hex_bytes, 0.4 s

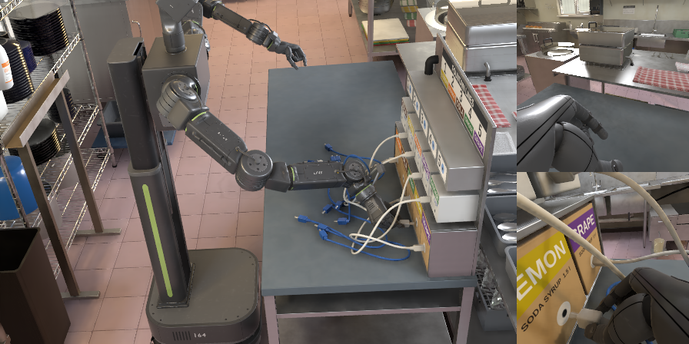R 313 1130 1380, 74 67 2, -8 11 -99, 5, tips 15 26 105, 14 50 106, 6 37 53, -9 37 47, -18 36 43. L 76 950 2144, 41 76 -50, -78 0 -63, 17, tips 13 -19 104, 13 -60 105, 5 -37 62, -8 -34 56, -18 -33 50. Base. Camera 1178, -5 55 83, 100 9 0

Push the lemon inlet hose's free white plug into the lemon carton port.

808805802800800800FFF800800800800800800800800800800800800800800800800800800800800800C99800800800800800800800800800800800800800800800800800800
